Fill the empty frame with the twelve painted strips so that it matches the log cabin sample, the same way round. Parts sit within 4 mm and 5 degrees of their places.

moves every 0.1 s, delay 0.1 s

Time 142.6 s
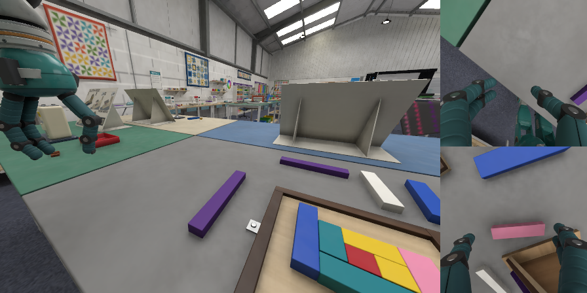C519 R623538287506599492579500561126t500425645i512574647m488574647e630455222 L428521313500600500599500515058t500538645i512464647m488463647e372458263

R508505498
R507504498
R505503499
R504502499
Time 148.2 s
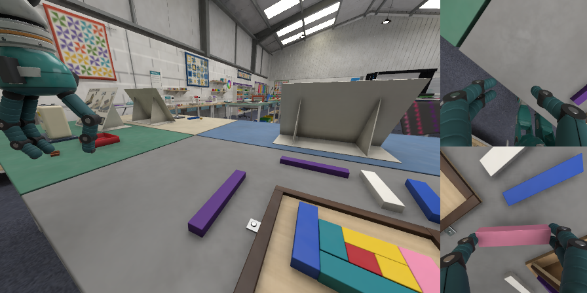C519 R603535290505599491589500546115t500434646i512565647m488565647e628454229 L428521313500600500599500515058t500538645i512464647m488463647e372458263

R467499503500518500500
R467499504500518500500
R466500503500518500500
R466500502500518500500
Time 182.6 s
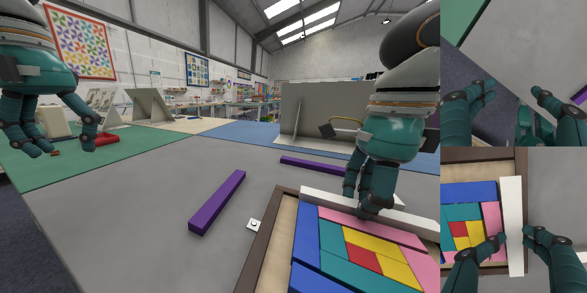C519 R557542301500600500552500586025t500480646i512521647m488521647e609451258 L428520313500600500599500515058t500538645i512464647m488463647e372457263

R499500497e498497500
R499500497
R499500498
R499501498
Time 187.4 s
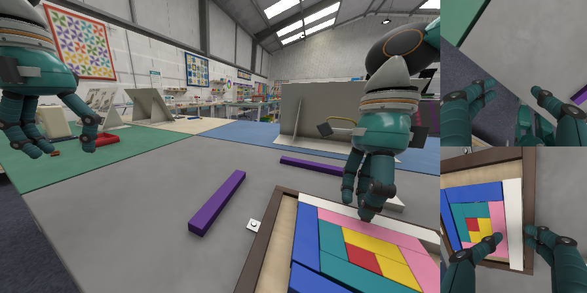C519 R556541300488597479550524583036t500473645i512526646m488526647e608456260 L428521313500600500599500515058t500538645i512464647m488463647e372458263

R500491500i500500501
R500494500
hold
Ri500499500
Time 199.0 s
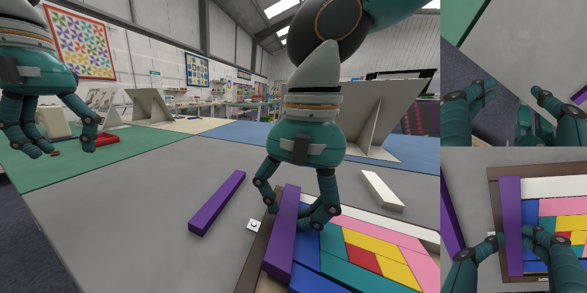C519 R525542297500600500585500448025t500478645i512520647m488520647e580439272 L428521313500600500599500515058t500538645i512464647m488463647e372458263

R498500500498500497500
R498500500498500497500
R499500500498500497500
R499500500498500496500
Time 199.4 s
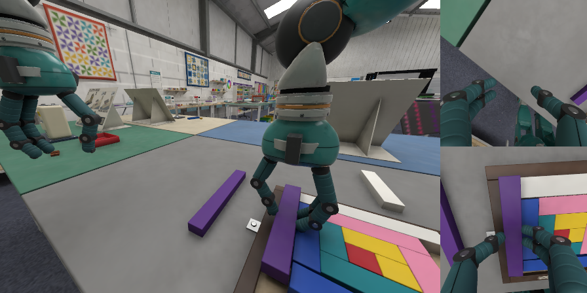C519 R524543297504600497585495448025t500478645i512520647m488520647e577440273 L428521313500600500599500515058t500538645i512464647m488463647e372458263

R499500501498500496500
R499501500498500497500
R499501501498500497500
R499501501498500496500
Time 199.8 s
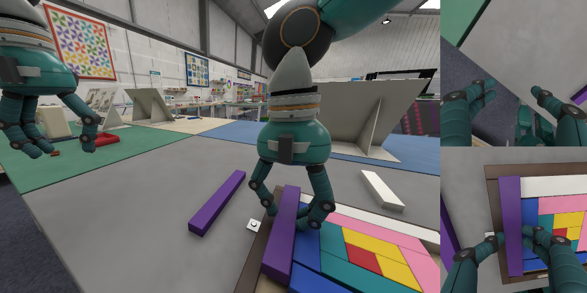C519 R524543297509599494585489448025t500478645i512520647m488520647e574440274 L428521313500600500599500515058t500538645i512464647m488463647e372458263

R498501500498500496500
R498501500498500497500
R499501500498500497500
R499500501498500496500
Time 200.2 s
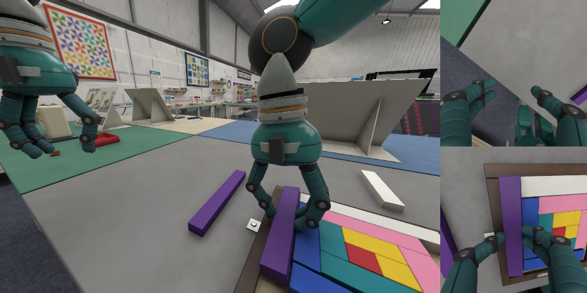C519 R523543297515598491584483448025t500478645i512520647m488520647e570442276 L428521313500600500599500515058t500538645i512464647m488463647e372458263

R499500500498500497500
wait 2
Rt500509497i500494498m500494498
Rt500503499i500498499m500498499
Rt500499500i500501500m500501500
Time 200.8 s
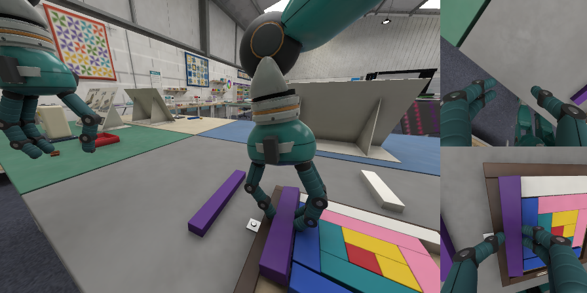C519 R523543297518598489583479449025t500478645i512520647m488520647e567442276 L428520313500600500599500515058t500538645i512464647m488463647e372458263

Rt500498500i500502500m500502500
Rt500497500i500503500m500503500
Rt500496500i500504500m500504500
Rt500497500i500504500m500504500
hold
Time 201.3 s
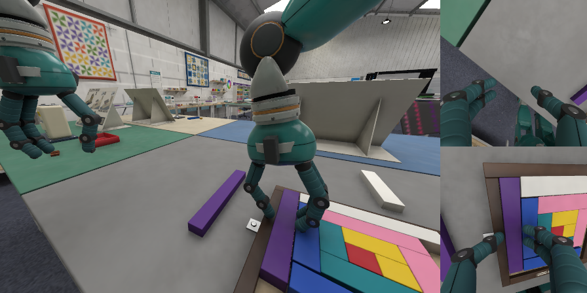C519 R523543297518598489583479449032t500475646i512523647m488523647e567442276 L428521313500600500599500515058t500538645i512464647m488463647e372458263

hold
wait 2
R501497500
R501493500
R501490500
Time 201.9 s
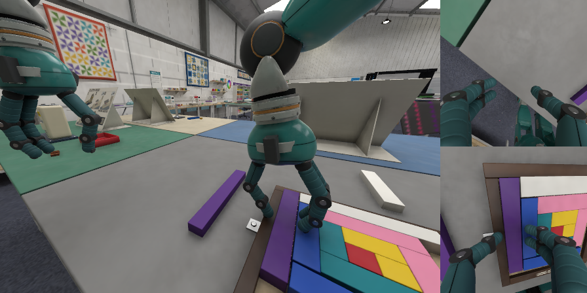C519 R523543297518598489583479449036t500473646i512526647m488526647e567442276 L428521313500600500599500515058t500538645i512464647m488463647e372458263

R500489500
R499490501
R500492501
hold
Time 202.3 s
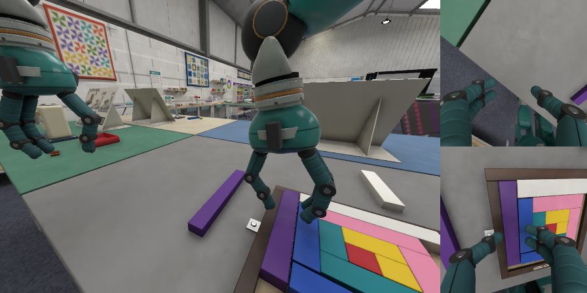C519 R523538297518598489583479449036t500473646i512526647m488526647e568440275 L428520313500600500599500515058t500538645i512464647m488463647e372458263

R500499500
hold
hold
R504499502t500492500i500508500m500508500
R508497504t500491500i500509500m500509500
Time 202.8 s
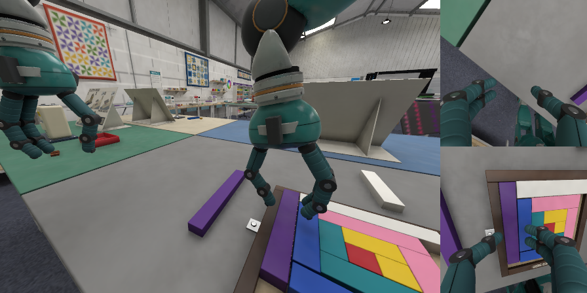C519 R524537297518598489583479449036t500473646i512526647m488526647e569439275 L428521313500600500599500515058t500538645i512464647m488463647e372458263

R515495507500499501500
R522495510501499502500
R531496513502500502500e525496491
R538497515502500503500
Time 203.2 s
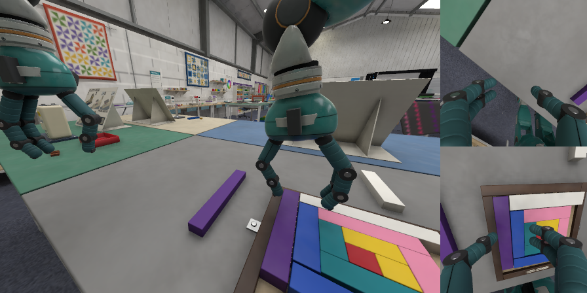C519 R532535301516598490584481449053t500465646i512534647m488535647e574438273 L428521313500600500599499515058t500538645i512464647m488463647e372458263

R541498517502499504500
R544499517502499503500
R545499518502499503500
R543500518502499503500e525504487
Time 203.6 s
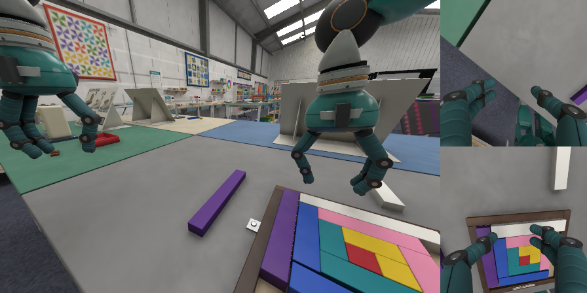C519 R550534308511599493585487450053t500464646i512535647m488535647e588439268 L428520313500600500599499515058t500538645i512464647m488463647e372458263

R544501519502499503500
R544501518502499503500
R544503517502499503500
R542503518502499504500
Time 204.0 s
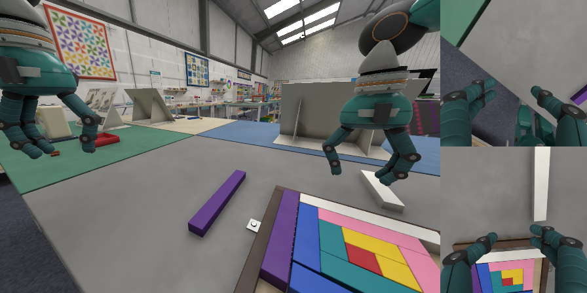C519 R569535316506600496587493451053t500464646i512535647m488535647e599442262 L428521313500600500599500515058t500538645i512464647m488463647e372458263

R541504518502500504500
R539505517503500503500
R533509514
R525511510502499501500
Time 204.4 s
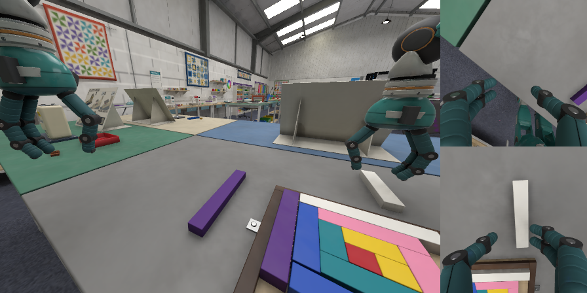C519 R587537324501600499587499451053t500464646i512535647m488535647e606448259 L428521313500600500599500515058t500538645i512464647m488463647e372458263

R516510506501499501500
R509506504
hold
hold
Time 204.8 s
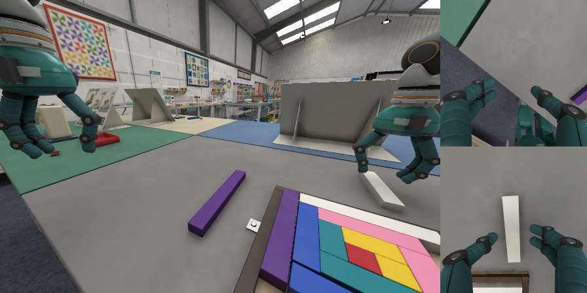C519 R593541326499600500588501452053t500464646i512535647m488535647e608453259 L428521313500600500599500515058t500538645i512464647m488463647e372458263

R500500500
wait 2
R499502500e498498502
R499504500
R499505501
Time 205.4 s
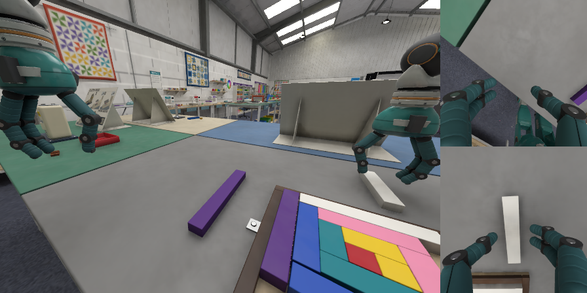C519 R593541326500600500588500452053t500464646i512535647m488535647e607452259 L428521313500600500599500515058t500538645i512464647m488463647e372458263

R499505501
R499506500
R500506500
R500505500
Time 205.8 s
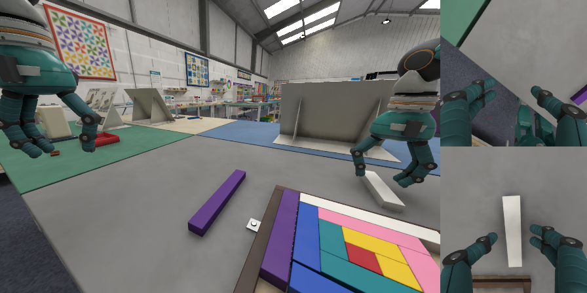C519 R593544327500600500588500452053t500464646i512535647m488535647e607453260 L428520313500600501599500515058t500538645i512464647m488463647e372458263

R500505500
R500506500
R500506501
R499505500
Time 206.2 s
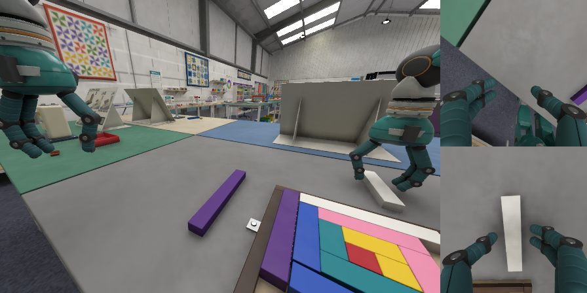C519 R593546327500600500588500452053t500464646i512535647m488535647e607455261 L428520313500600500599500515058t500538645i512464647m488463647e372458263

R499504500
R500503499
hold
hold
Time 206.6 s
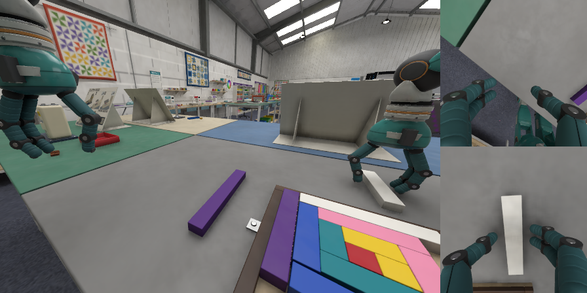C519 R593548327500600500588500452053t500464646i512535647m488535647e606456261 L428520313500600500599500515058t500538645i512464647m488463647e372458263

hold
Rt500504500i500496500m500496500
Rt500505500i500495500m500495500
Rt500505500i500495500m500495500
Rt500505500i500494500m500494500
Rt500505500i500494500m500494500
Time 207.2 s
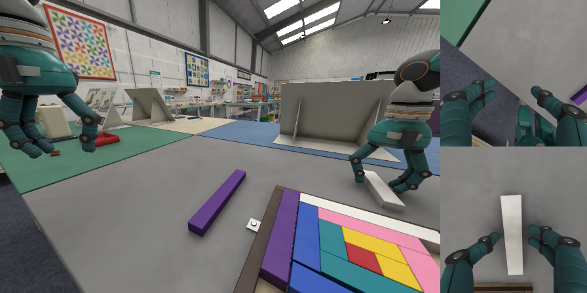C519 R593548327500600500588500452046t500468646i512531647m488531647e606456261 L428520313500600500599500515058t500538645i512464647m488463647e372458263

Rt500505500i500494500m500494500
Rt500505500i500494500m500494500
Rt500505500i500494500m500494500
Rt500505500i500494500m500494500
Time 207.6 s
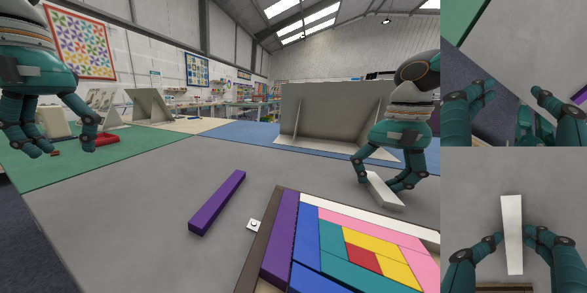C519 R593548327500600500588500452033t500474646i512524647m488524647e606456261 L428520313500600500599500515058t500538645i512464647m488463647e372458263

Rt500505500i500494500m500494500
Rt500501499i500499499m500499499
Rt500505498i500496498m500496498
Rt500509496i500493497m500493497
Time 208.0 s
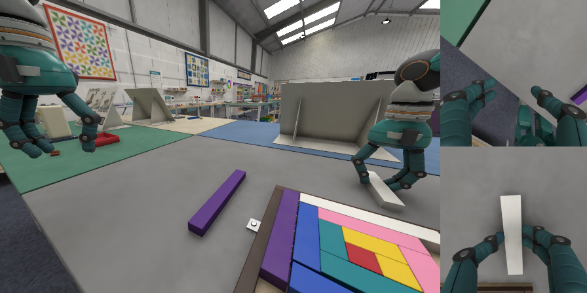C519 R593548327500600500588500452027t500476646i512521647m488521647e606456261 L428520313500600500599500515058t500538645i512464647m488463647e372458263

Rt500512496i500491497m500491497
Ri500492498m500492498
hold
hold
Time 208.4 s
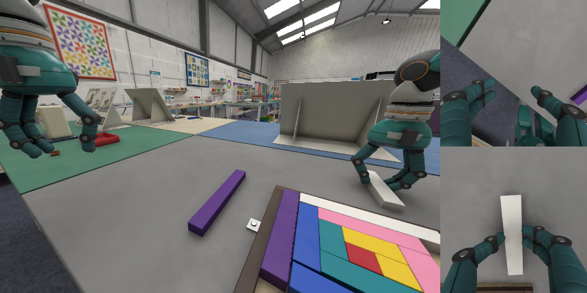C519 R593548327500600500588500452025t500478645i512520646m488520646e606456261 L428520313500600500599500515058t500538645i512464647m488463647e372458263

R500496500
R499491500
R498484498500501500500
R496478493
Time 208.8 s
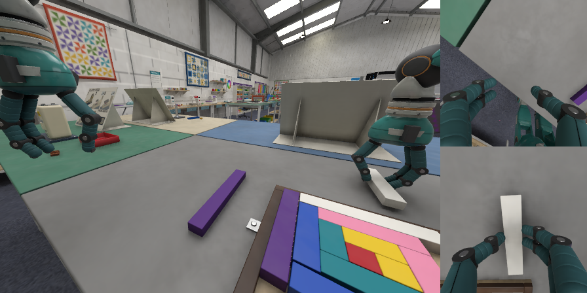C519 R592545326500600500587500452025t500478645i512520647m488520647e607455261 L428520313500600500599500515058t500538645i512464647m488463647e372458263

R493478483
R489482473
R487487467500501500500e511480479
R486491465
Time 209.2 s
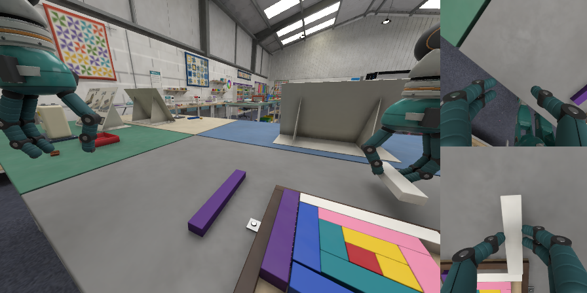C519 R588536318500600501587501451025t500478645i512520647m488520647e610447255 L428520313500600500599500515058t500538645i512464647m488463647e372458263

R485494464
R485497464
R485495465499501500500
R485494465
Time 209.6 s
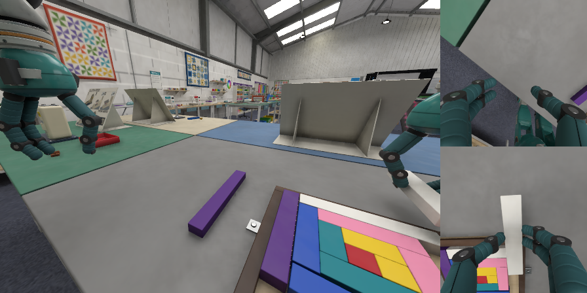C519 R582534302500600501587500450025t500478645i512520647m488520647e615442245 L428521313500600500599500515058t500538645i512464647m488463647e372458263

R485495465e507491483
R485497465
R486499470500501501500
R488500476
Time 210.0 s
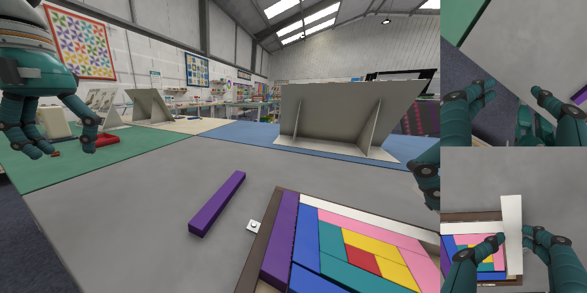C519 R575533287500600501586500449025t500478645i512520647m488520647e618438238 L428521313500600500599499515058t500538645i512464647m488463647e372458263

R492500484
R495500490499500500500
R497500495
R499499499
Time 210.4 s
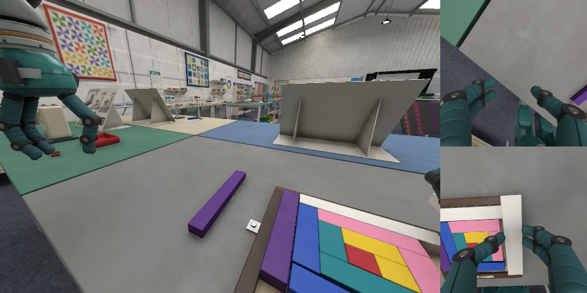C519 R572533280500600500586501449025t500478645i512520647m488520647e620438235 L428521313500600500599500515058t500538645i512464647m488463647e372458263

hold
hold
hold
R499500502 B500500499
R499500504 B499500497
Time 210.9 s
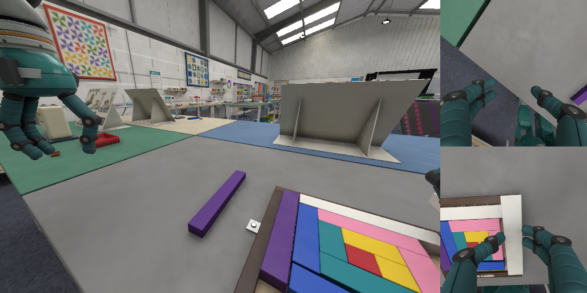C519 R572532280499600500586501449025t500478645i512520647m488520647e620438235 L428521313500600500599500515058t500538645i512464647m488463647e372458263

R498500505500499500500 B497501495
R497500506500498500500 B496501493
R495500508500498500500 B496501491
R495500511500498500500e492497511 B495501489
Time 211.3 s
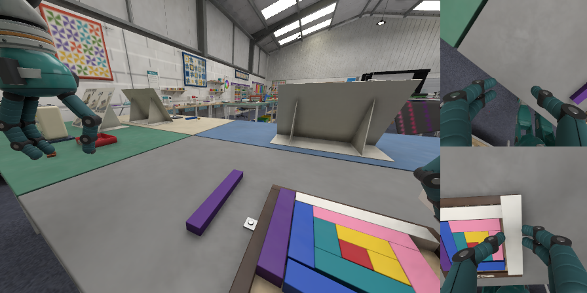C520 R573533281499600500587501450025t500478645i512520647m488520647e621438236 L430521311500600500599500515058t500538645i512464647m488463647e374458260

R495500514500497500500 B494501487
R494500514500497500500 B493501486
R492500515500497500500 B492502484
R492500516501496500500 B492502483
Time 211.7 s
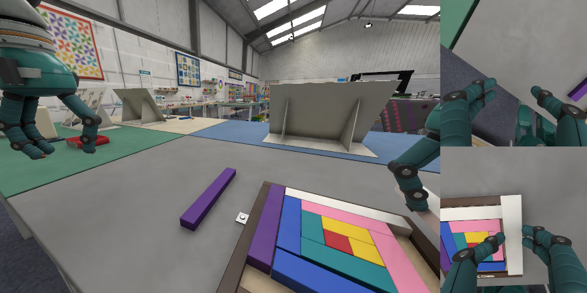C519 R571532285499600500588500453025t500478645i512520647m488520647e618436239 L431520310500600500599500514058t500538645i512464647m488463647e374457260

R491500518501496500500 B492502481
R490500519500496500500 B491502480
R489500520500496500500 B490502479
R488499520500496500500 B489503478
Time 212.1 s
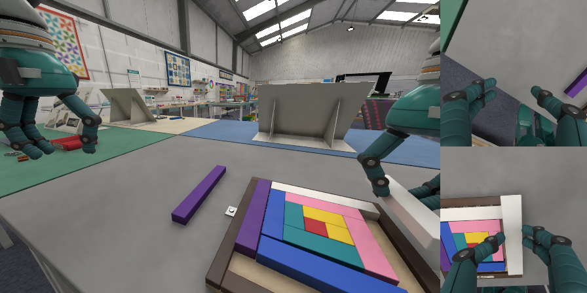C519 R565536296500600500591500458025t500478645i512520647m488520647e611441248 L429524313500600500599500514058t500538645i512464647m488463647e372461263

R487499521500495500500 B489503477
R486500521500495500500e484501517 B489503477
R486500522501495500500 B489502477
R486500522501496500500 B489502476
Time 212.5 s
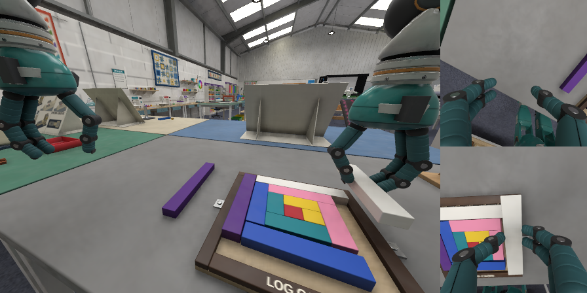C519 R563531303500600500594500465025t500478645i512520647m488520647e608438254 L432519311500600500599500514058t500538645i512464647m488463647e376456260

R486499521500496500500 B489503476
R486500520500495500500 B489503477
R484500520500495500500 B489503477
R485500519500495500500 B490502477
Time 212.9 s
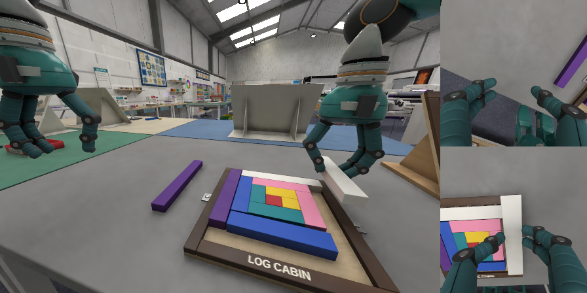C519 R554532313500600500596501473025t500478645i512520647m488520647e599442263 L430521311500600500599500514058t500538645i512464647m488463647e374458261

R486500517501496500500 B490502478
R486500518501496500500 B490502479
R486500516500496500500 B491502480
R486500515500496500500 B491502482
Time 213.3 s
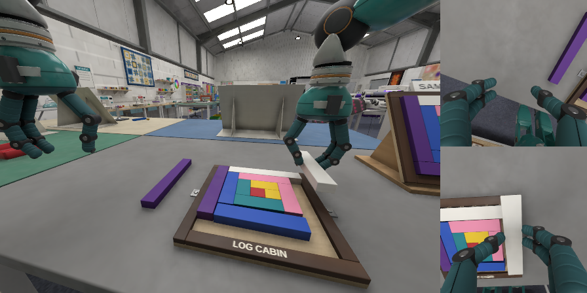C519 R548533321500600500598500479025t500478645i512520647m488520647e592445268 L430521312500600500599500514058t500538645i512464647m488463647e374458261

R487500514500496500500 B492502483
R489500512500497500500 B492502484
R490499511501498500500 B493502485
R490500510501498500500 B494501487
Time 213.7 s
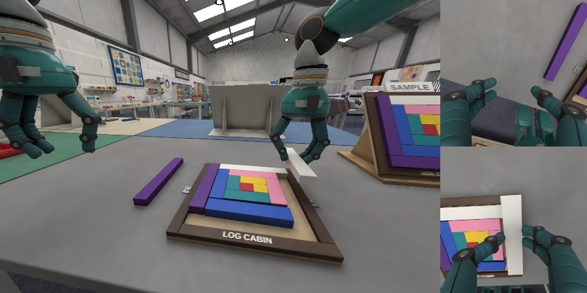C519 R542532328500600500599500485025t500478645i512520647m488520647e586448273 L430521312500600500599500515058t500538645i512464647m488463647e374458261

R492500508500498500500 B495501490
R494501507500498500500 B496501492
R495500505500498500500 B497501493
R496500503 B498500495
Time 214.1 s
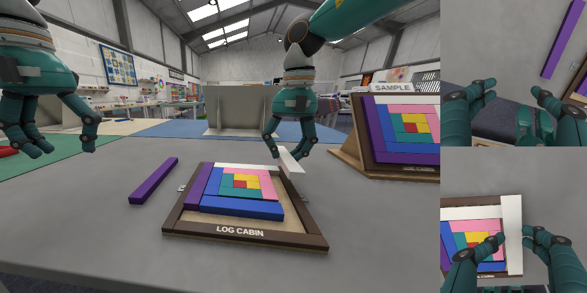C519 R538534335500600500599500487025t500478645i512520647m488520647e580452278 L429523316500600500599500514058t500538645i512464647m488463647e373460266

R498500502 B499500497
hold
hold
Rt500509497i500491497m500491497
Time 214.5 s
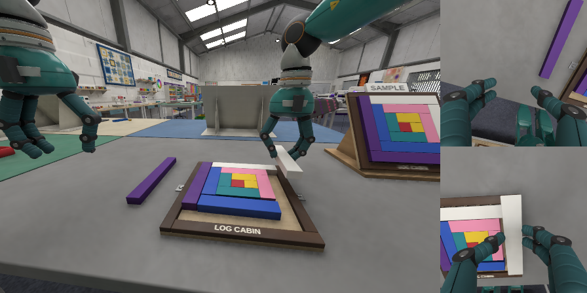C519 R537534336500600500599500488025t500478645i512520647m488520647e579452278 L429523316500600500599500514058t500538645i512464647m488463647e373460266

hold
hold
R498502495
R496504490
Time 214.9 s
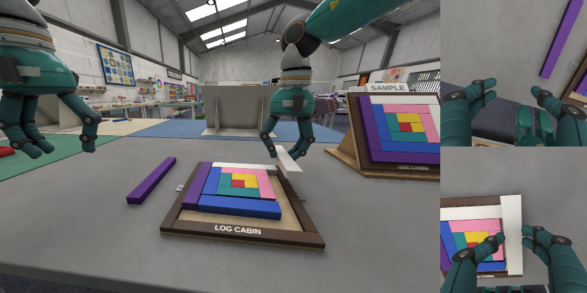C519 R537534336500600500599500488025t500478645i512520646m488520646e579452278 L429523316500600500599500514058t500538645i512464647m488463647e373460266

R495505485
R494507481
R493510480
R494512482
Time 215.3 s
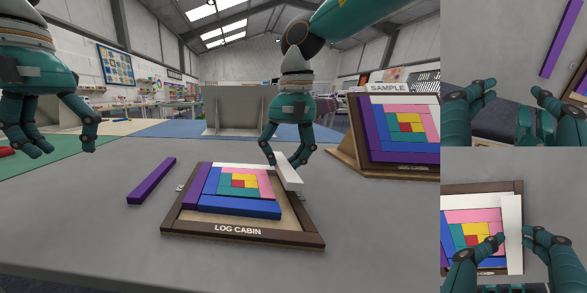C519 R534537328500600500599500488025t500478645i512520646m488520646e581451277 L429523316500600500599500514058t500538645i512464647m488463647e373460266

R496512487
R498510493
R500506497
hold
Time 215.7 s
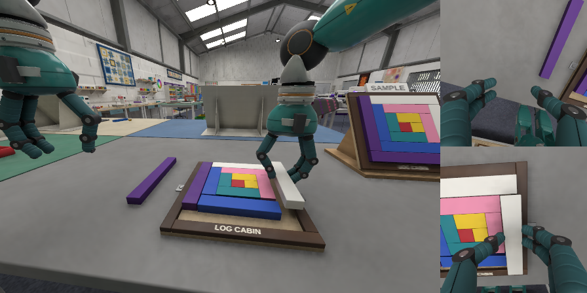C519 R533542324500600500599500488025t500478645i512520646m488520646e582451277 L429523316500600500599500514058t500538645i512464647m488463647e373460266

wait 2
R500501500
R500503500
R500504501
R500503501
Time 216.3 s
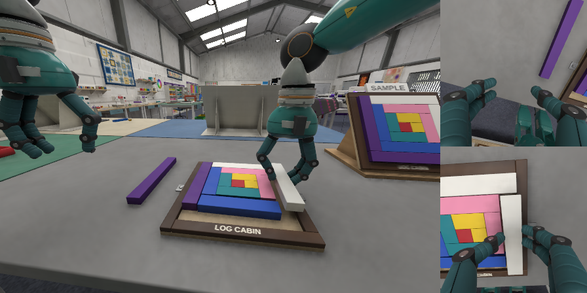C519 R533543324500600500599500488025t500478645i512520646m488520646e582452277 L429523316500600500599500514058t500538645i512464647m488463647e373460266

R500503501499499500500
R500503500
R499503500
R499501501
